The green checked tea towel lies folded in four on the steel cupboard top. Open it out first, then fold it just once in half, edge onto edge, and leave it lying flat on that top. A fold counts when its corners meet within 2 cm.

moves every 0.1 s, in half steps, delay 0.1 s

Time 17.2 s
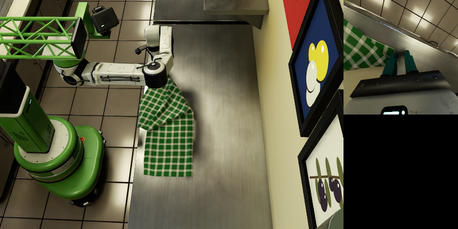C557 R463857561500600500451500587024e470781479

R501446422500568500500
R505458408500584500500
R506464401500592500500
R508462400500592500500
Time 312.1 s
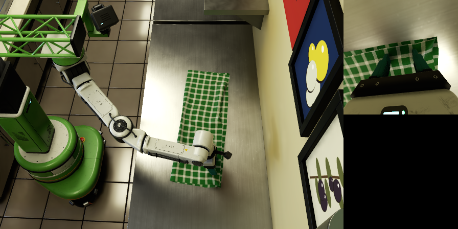C557 R534859410526597496485500401060e438801426

R510454567500498506500
R513462587501498507512
R515466601501498507500e525490521
R515468604501496507517e529488525
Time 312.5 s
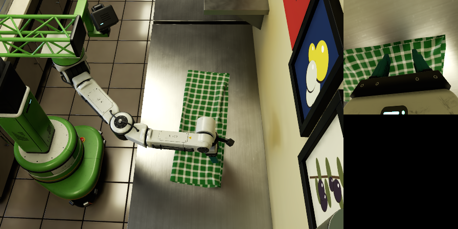C557 R536851425522597497486500401064e441797429

R516468605501496507500
R515468604501496507505
R513470602503498506500
R514472597503498506500
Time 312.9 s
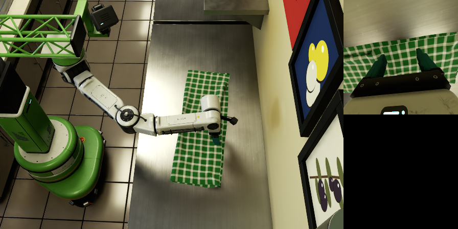C557 R539844447517598498489500401082e449793436

R511476577503498506500
R507484551501498504500
R502492526
R501498510500498500503
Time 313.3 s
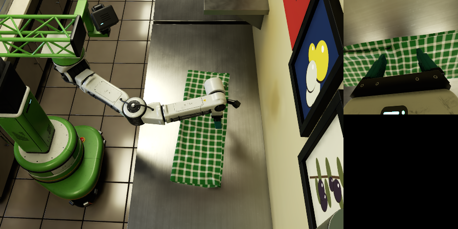C557 R541840461514599499490500400082e453791441

R500500500500500500500
hold
hold
hold
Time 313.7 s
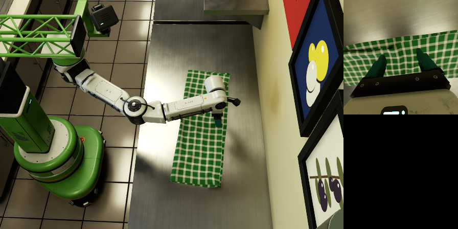C557 R541840461514599499490500400084e453791441

hold
hold
R504522499501504504477
R510548499502508511460
R514574500502512517460
